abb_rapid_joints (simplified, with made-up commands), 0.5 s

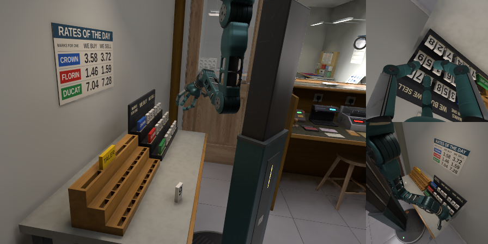R joints 32 -11 126 9 -61 -148, 418 -115 178, 49 26 -84, -59 80 -10, 34, tips 0 -25 153, 22 12 152, -22 13 152. Torso joints 844. Base. Camera -437 857 503, 62 -72 -31, -74 -67 7
MoveAbsJ [32.2,-11.4,126.0,8.7,-60.6,-148.3], v10, fine, tool0;
g_MoveTo 33.7;
Set_thumb [0.0,-25.2,152.6];
Set_index [21.6,12.5,152.4];
Set_middle [-21.9,12.7,152.2];
Set_torso [844.0];
Set_base [0.0,0.0,0.0];

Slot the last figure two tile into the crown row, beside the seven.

MoveAbsJ [41.8,-17.0,126.8,16.9,-56.0,-151.4], v80, fine, tool0;
g_MoveTo 33.6;
Set_thumb [0.0,-25.3,152.5];
Set_index [22.1,12.6,152.3];
Set_middle [-22.5,13.3,152.8];
